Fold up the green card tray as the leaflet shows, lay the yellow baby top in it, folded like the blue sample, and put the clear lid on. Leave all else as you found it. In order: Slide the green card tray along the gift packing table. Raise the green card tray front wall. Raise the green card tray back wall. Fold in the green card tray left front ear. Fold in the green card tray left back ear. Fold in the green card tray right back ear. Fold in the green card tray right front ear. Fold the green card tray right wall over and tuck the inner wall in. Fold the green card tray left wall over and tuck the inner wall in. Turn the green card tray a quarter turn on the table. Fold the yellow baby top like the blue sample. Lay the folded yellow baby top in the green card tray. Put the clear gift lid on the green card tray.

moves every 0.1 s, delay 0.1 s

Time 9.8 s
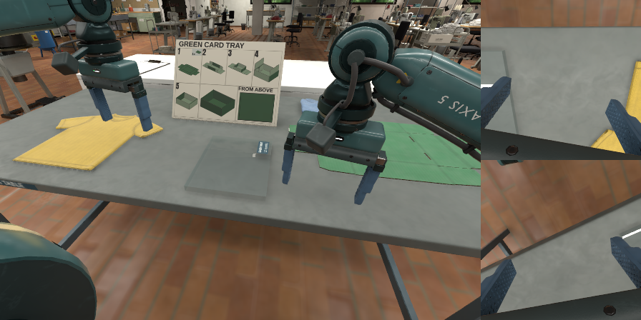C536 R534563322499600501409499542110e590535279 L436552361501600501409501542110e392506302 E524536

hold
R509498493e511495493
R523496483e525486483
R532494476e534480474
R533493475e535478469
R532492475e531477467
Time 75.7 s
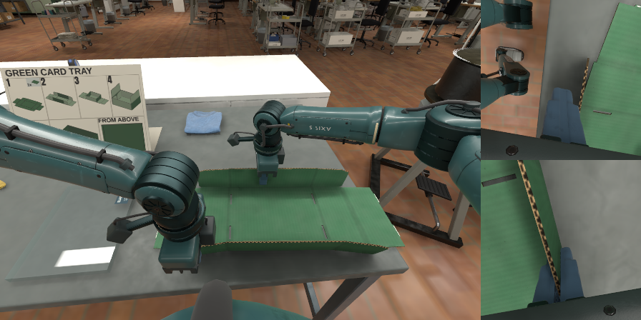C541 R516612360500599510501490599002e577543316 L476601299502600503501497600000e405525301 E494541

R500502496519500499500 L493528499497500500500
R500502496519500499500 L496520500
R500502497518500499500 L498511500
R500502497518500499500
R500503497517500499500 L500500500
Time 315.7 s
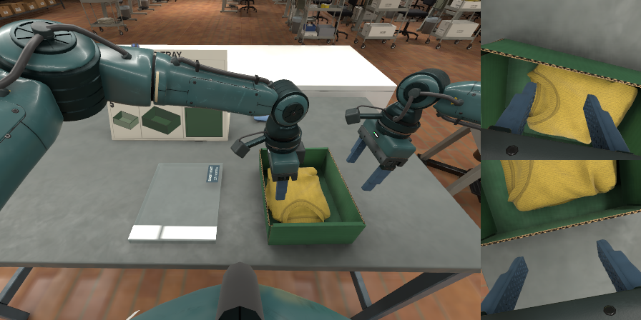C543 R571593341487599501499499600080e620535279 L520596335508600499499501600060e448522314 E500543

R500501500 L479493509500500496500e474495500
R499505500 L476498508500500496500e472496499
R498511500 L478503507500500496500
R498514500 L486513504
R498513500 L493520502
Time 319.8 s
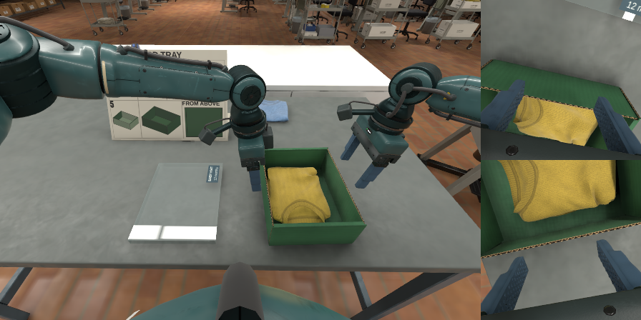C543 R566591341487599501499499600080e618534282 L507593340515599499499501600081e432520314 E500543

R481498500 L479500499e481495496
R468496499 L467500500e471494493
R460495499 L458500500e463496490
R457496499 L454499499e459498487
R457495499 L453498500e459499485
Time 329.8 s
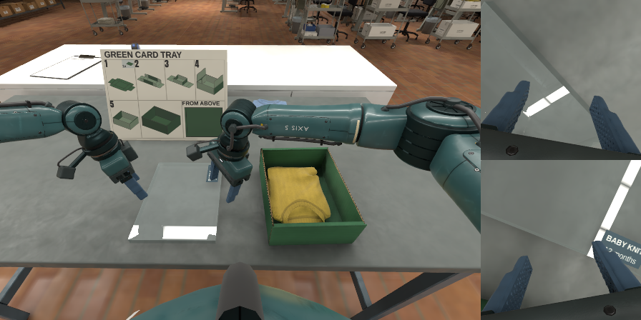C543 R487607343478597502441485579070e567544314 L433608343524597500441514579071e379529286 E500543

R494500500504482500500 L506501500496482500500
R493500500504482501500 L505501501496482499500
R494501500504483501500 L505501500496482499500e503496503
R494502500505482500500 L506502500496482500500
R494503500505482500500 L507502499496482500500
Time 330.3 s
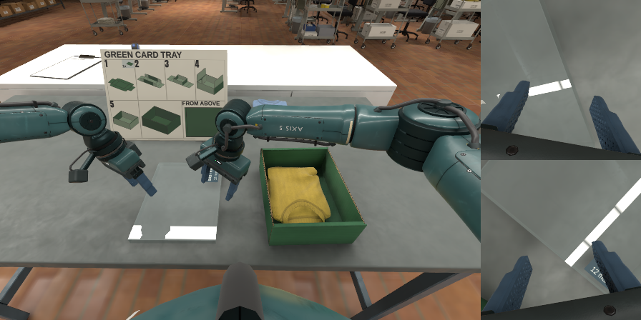C543 R483607343476597501417479551070e564544314 L437608342525597501416521551071e381528288 E500543

R494503500504482501500 L506503499495482499500
R494504500504482501500 L505504500495482499500
R495506499505482501500 L505506501496482500500
R496509499505483500500 L504508500496483500500
R497510499504484500500 L503509499496485499500
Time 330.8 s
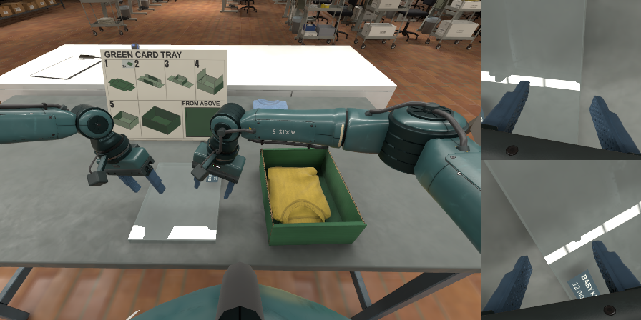C543 R480609343475597502406475522070e562546314 L440610343525597501405524521071e382528290 E500543

R497511500503487500500 L502510500497487499500
R498510501502492500500 L503510500498492500500
R498508500 L503508500499497500500e501507502
R499505500 L501505500e500507501
L500502500e499503499
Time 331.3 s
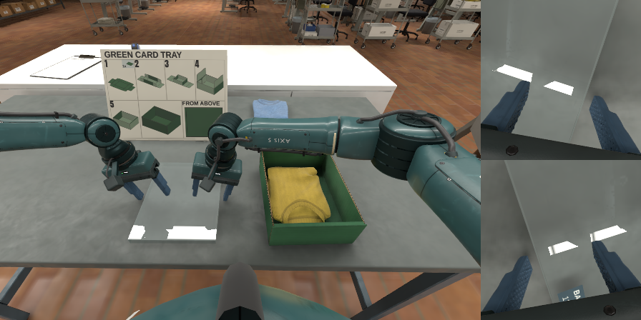C543 R478615343475597501403474502070e560549314 L442615342525597501403525502071e383531291 E500543

Re501496500
hold
hold
R497501500 L501502499
R494501501 L503502500
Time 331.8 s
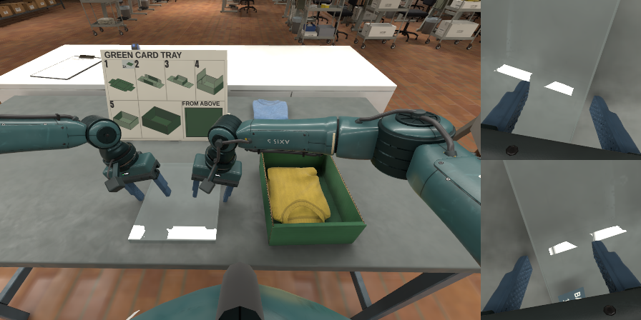C543 R478615343475597501403474502070e560548314 L442615342525597501403525502071e384531291 E500543

R494500500 L505502500
R495500500 L505500500
R496500501 L504500500
R496500500 L504500500
R495500500 L505500500
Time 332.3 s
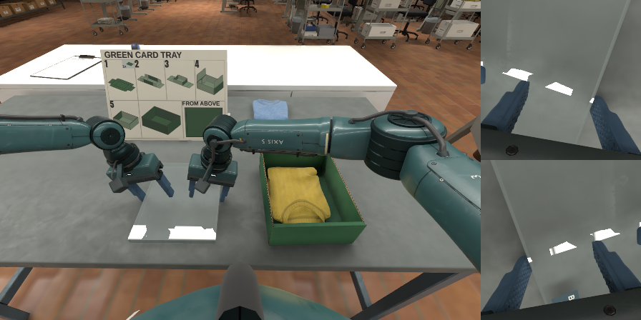C543 R476615344475597501403475502071e557549314 L443616342525597501403525502071e384531292 E500543

hold
R495499500 L505500500
hold
R495499499
hold
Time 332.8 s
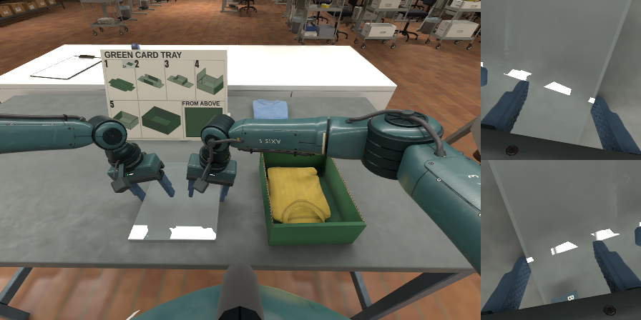C543 R476616344476597501403476502072e556548314 L444616343524597501403524501072e385531293 E500543

hold
R495498499 L505499500
L504498500
R495496499 L504496500
R495495499 L505495500
R495494499 L505494500
R495494499 L505494500
hold
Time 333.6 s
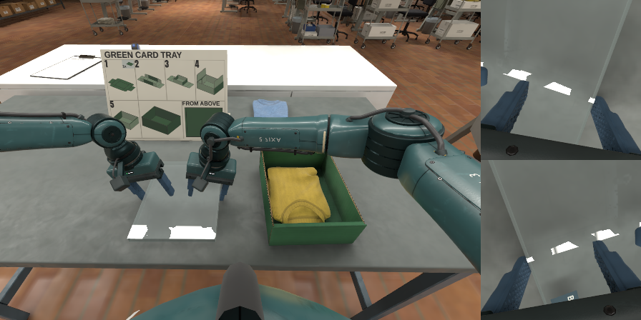C543 R475614344476597501403476502072e556547314 L444614343524597501403524502072e385530292 E500543

hold
hold
R496495498 L506494499
R497490498 L507490499
R499485499 L508484500
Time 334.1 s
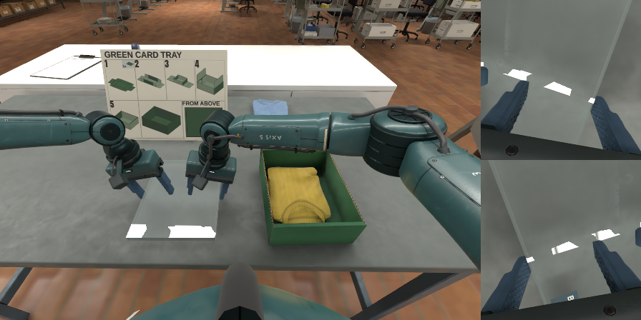C543 R476612344477597501403476502072e557547314 L444613342524597501403524501073e385530292 E500543

R501481499 L510481500
R504477499 L514478500
R507475499 L517476500
R511475499 L520475500
R513476499 L523476499
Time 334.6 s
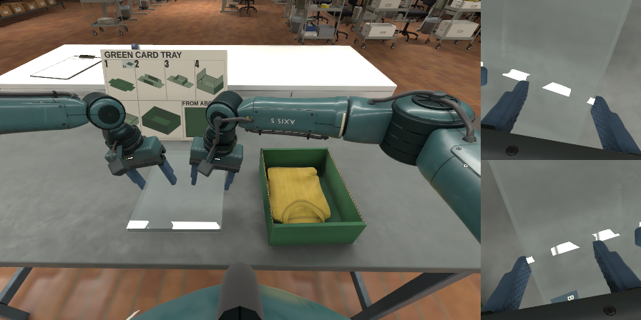C543 R480602344476597502403476502072e561542315 L448602343524597501403524501073e385526292 E500543

R515478499 L525478499
R517480499 L527480499
R519483498 L529483499500500498500e513489509
R521486499500499502500 L531486499e515489510
R522489499 L532489499
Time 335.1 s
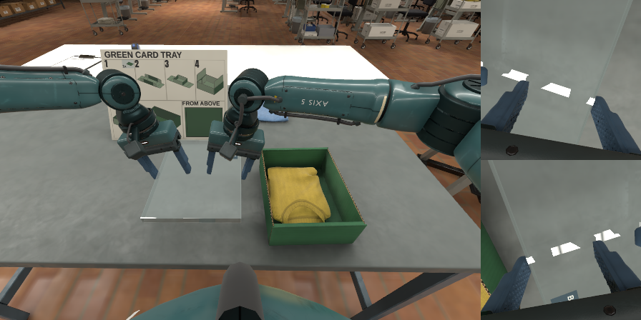C543 R493591343476597502403476502072e575536312 L461592342523597501403523501073e392520297 E500543

R522491499 L531491499
R523493499 L532493499
R524495499500499502500 L532495500
R524497499 L533496499501499498500
R524497499 L533496499e520495511
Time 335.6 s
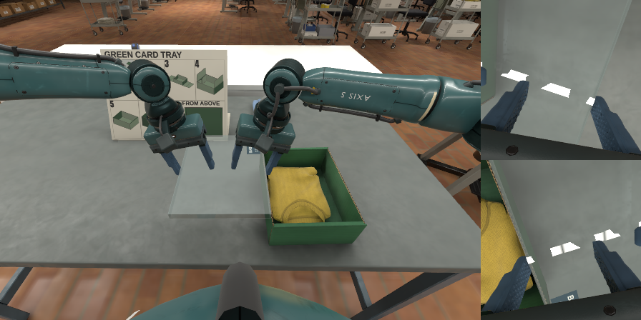C543 R508588343476597502403476501072e587535308 L476589342523597501403523500072e401518303 E500543

R524498499499499502500 L534497499e522495511
R525498499 L535499499e523497511
R525499499 L535499499500500497500e523500511
R525499499500499502500 L534498499e523500510
R525500499 L534499499
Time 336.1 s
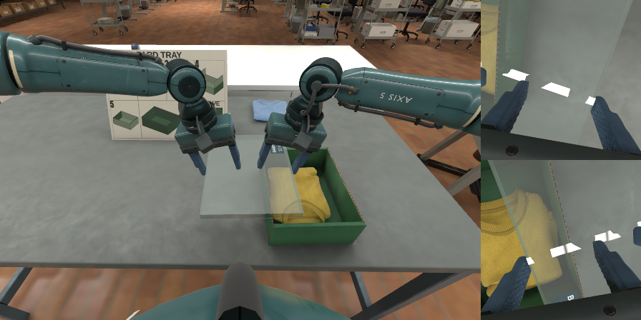C543 R521588343476597501403476501072e597535303 L490589341524597502403524500073e411516307 E500543

R525500499 L534500498
R525500499 L534500499
R524500499500499502500 L533500499
R524500499 L533499498
R524501499 L533499498500499498500e527500505
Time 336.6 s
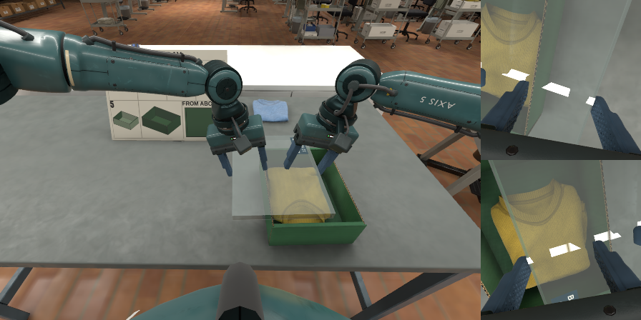C543 R537588343476597501403476500072e607536295 L505589341524597502403524500072e424517312 E500543

R524502499 L533500498e527500504
R523503499 L532501499
R521504498 L529503499
R517505498e511501488 L525504499
R511505498500499501500e508500491 L520504500
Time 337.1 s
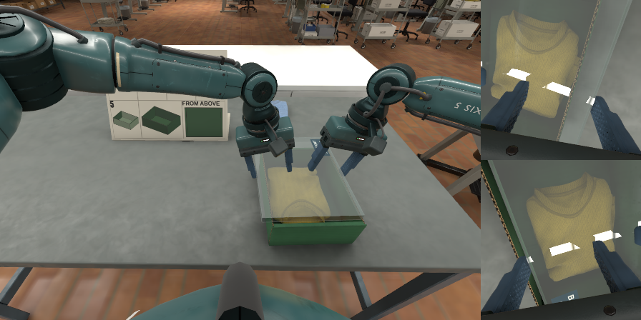C543 R551590342475597501403475500072e615537287 L519591340523597501403523499072e437518314 E500543

R507504499e505500494 L516503500
R502502499 L511502500
hold
hold
hold
R497501499 L506500499
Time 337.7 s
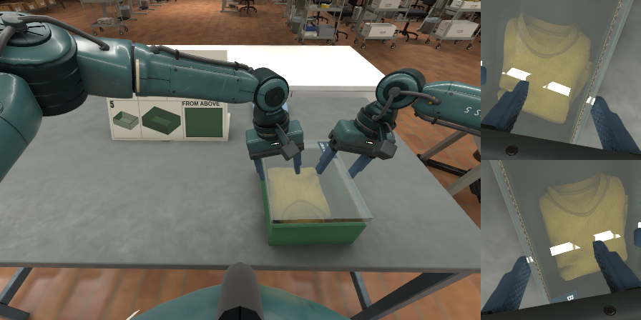C543 R555592342476597501403476499072e617537284 L523592340524597501403524499072e442520314 E500543

R497503498 L506502498
R496505498 L506503498
R496505498 L505503499
R495504499 L505503500
R495503499 L505503499
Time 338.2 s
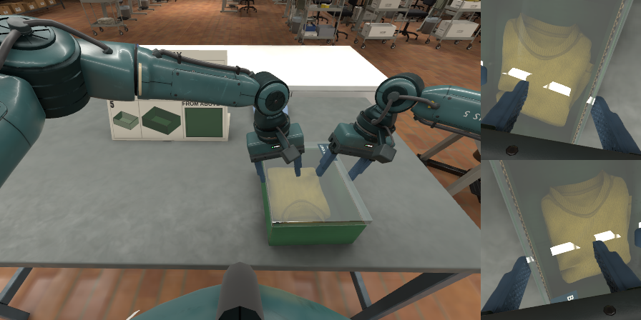C543 R555594342476597501403476499072e617538284 L523594340524597502403524499073e443521314 E500543

R495503499 L505503499
R495503499 L505503499
R495503500 L505503499
R495504500 L505504499
L505505499
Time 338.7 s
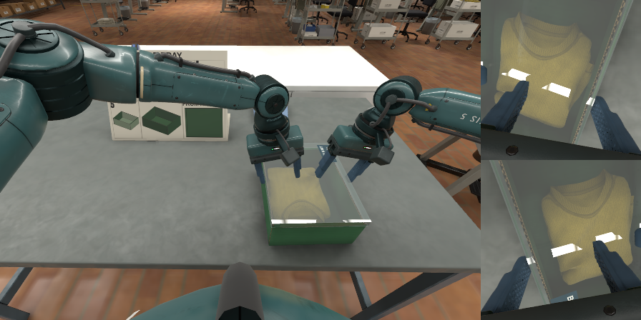C543 R555595342477597501403477499072e617538284 L523596340523597502403523499072e443522315 E500543

hold
hold
hold
hold
R495500500 L505498500
R495500500499499502500 L505497500
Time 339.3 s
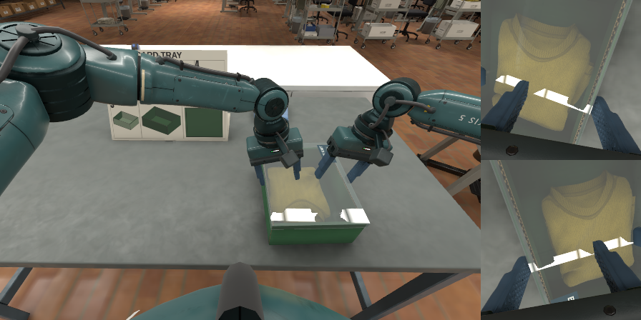C543 R555596342476597500403476499072e617539284 L523597340523597502403523499073e443522315 E500543

R495501501 L504497501499500498500
R494501501498499502500 L504498502498500498500
R495500501
R495500500498500502500 L505499500498500497500
L505499499
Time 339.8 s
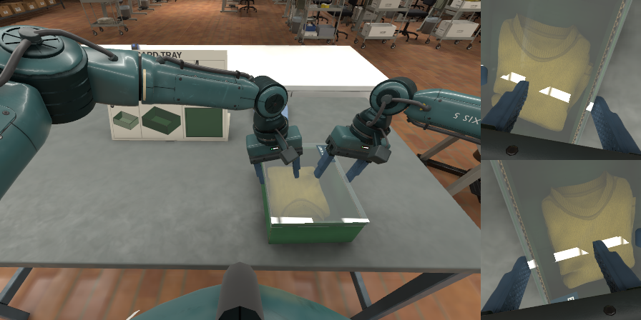C543 R555596343476597498403476499072e616539285 L523596341523597500403523498072e443523315 E500543

R495501499499499502500 L504499499499500498500
L505499499
hold
R496500500
hold
hold
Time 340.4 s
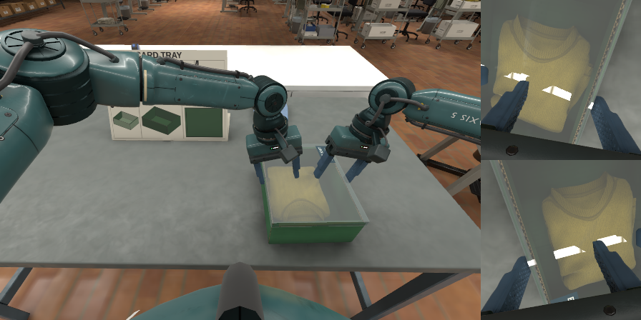C543 R555597343476597497403476499072e615539286 L523596341523597498403523497072e443524315 E500543

R496500499500500502500 L504501500
R496501499 L504503500
R496503499 L505503500
R496504499 L505503499
R496503499 L505503499
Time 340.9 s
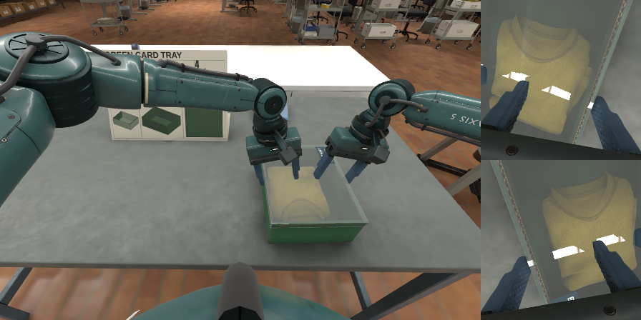C543 R555598343476597497403476500072e615539286 L523598341524597498403524497072e443524315 E500543

R496503500 L505502499
R496503500 L505502499
R495503499 L505502499
R495504499 L505502499
R495505499 L504502499
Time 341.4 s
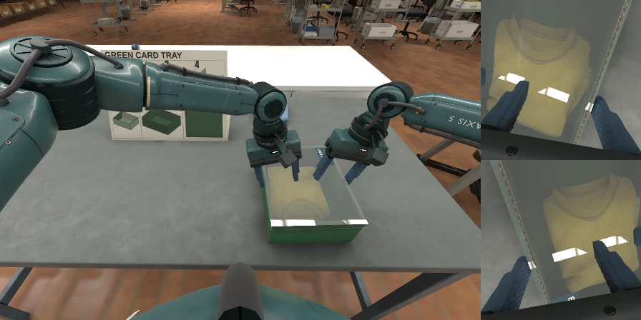C543 R555599343476597497403476500072e615540286 L523599341524597498403524497072e444526315 E500543

hold
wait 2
R495504499 L505503499
L505504499
R495505499 L504505499
R495506499 L504506499
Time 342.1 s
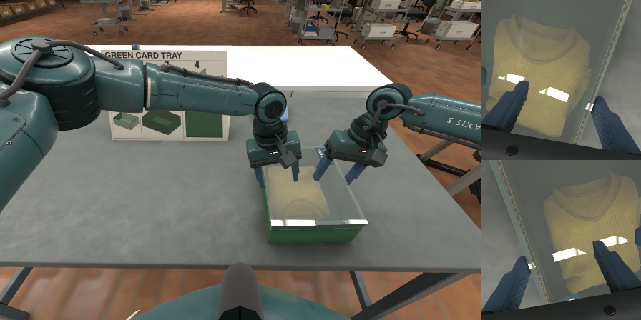C543 R555599343476597497403476500072e615540286 L523600341524597499403524497072e444526316 E500543

R495507499 L505507499
R495508499 L505507499
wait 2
L505507499
R495506499 L505506499
R495504499 L504504499
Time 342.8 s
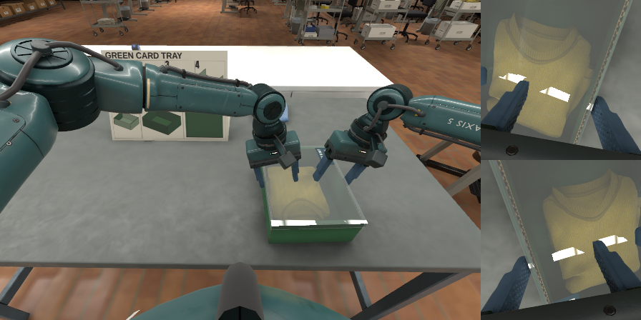C543 R555599343476597498403476500072e616541286 L523600341524597499403524497072e443526316 E500543

R495502499 L504502499
R496500499 L504500499e501497499
R496498499 L504498499
R496497499 L505497499
R495496499 L504496499
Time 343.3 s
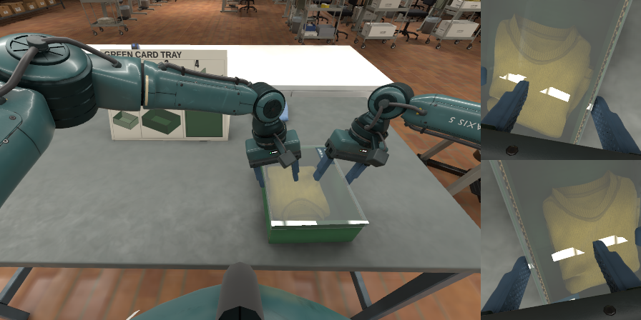C543 R555599343475597497403475500072e615540285 L523599341524597498403524497072e443525315 E500543

R495496499 L504496499
hold
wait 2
R496498500 L505498500
R495496499 L504496499501500498500
R495494499501499502500 L504494499
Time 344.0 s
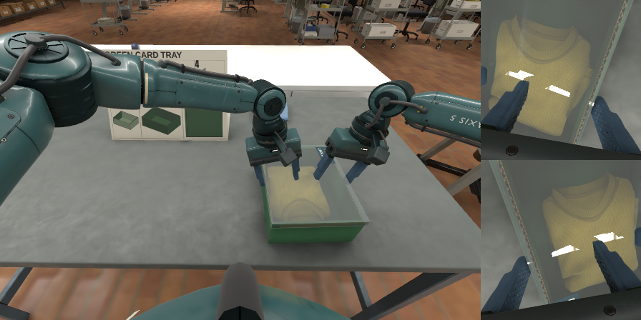C543 R555598343476597497403476500072e615540286 L523598341524597498403524497072e443524315 E500543

R495493499 L504493499
R496493499501500502500 L505492499
R496494499 L505493499
R496495499 L505494499
R496496499 L504496499
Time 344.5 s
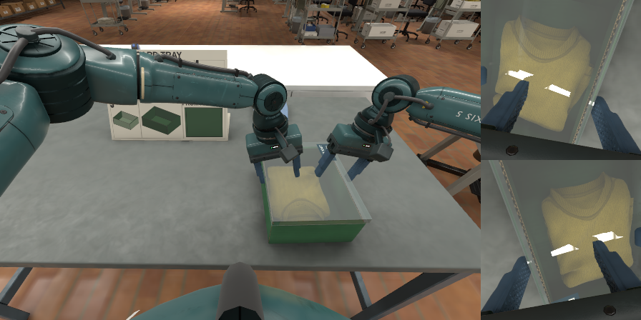C543 R555595343475597498403475500072e616539285 L523595340524597499403524497072e443523315 E500543

L504497499
hold
hold
hold
R495500499 L504500499501500499500
R495502499 L504501499
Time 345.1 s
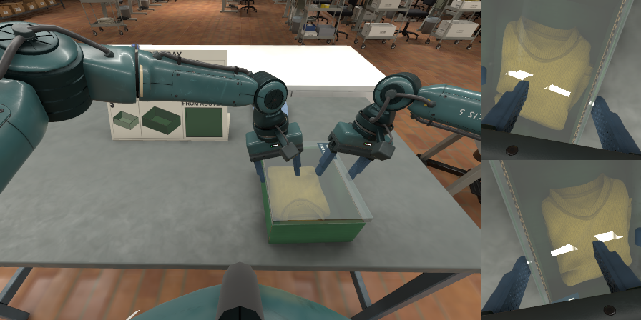C543 R555594342475597498403475500072e616539285 L523594340524597500403524497072e443522315 E500543

R495503500501499501500 L504502499
R496503500 L505503500
R496502499 L505503500501501498500
R496502499 L505503499
R495503499 L504502499
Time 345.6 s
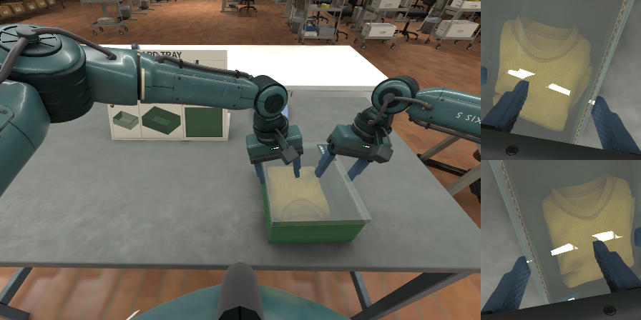C543 R555596343476597499403476499072e616539285 L523596340524597500403524498072e443523315 E500543

R495503500 L504502499
hold
L504500499500500498500
hold
hold
R496501499 L505500500
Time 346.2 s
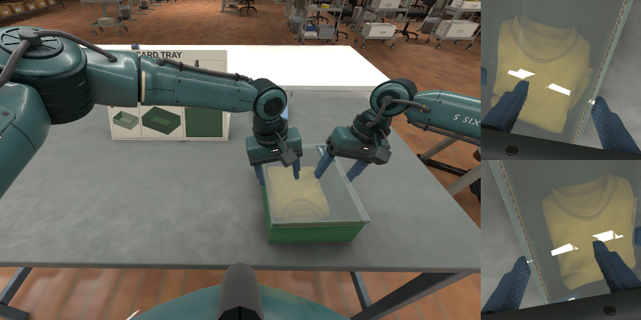C543 R555597343476597498403476499072e616540285 L523597340524597500403524498072e443523315 E500543

R496502499 L505502500
R496503499 L504503499
R495504499 L504503499
R495504499 L504503499
R496504499 L504503500
